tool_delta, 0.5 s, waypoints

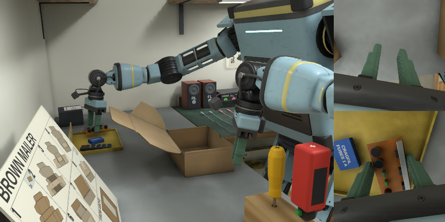R -319 367 1240, -14 98 -11, -62 0 79, 53. L 168 307 732, -18 98 2, 12 0 99, 27. Base. Camera 1230, -1 24 97, 100 3 0

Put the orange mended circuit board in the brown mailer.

R396367439496500525495 L500500500 B500500500
